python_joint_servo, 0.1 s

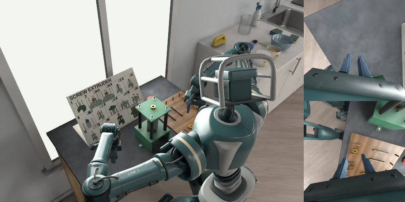R joints 116 43 -106 139 105 -78 -26, 280 -132 157, 1 0 -100, 89 46 1, 42. L joints 115 79 -123 124 -92 80 101, 352 340 85, 1 0 -100, 84 -54 1, 22. Torso joints 356. Base. Camera -268 654 1090, 55 -49 -68, -65 -76 2
right.servo_j([2.033, 0.755, -1.845, 2.422, 1.827, -1.356, -0.459])
right.gripper.move(0.042)
left.servo_j([2.005, 1.387, -2.145, 2.170, -1.598, 1.395, 1.760])
left.gripper.move(0.022)
torso.move(0.356)
base.move(0.000, 0.000, 0.000)

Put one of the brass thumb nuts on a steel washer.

right.servo_j([1.982, 0.804, -1.979, 2.434, 1.673, -1.290, -0.198])
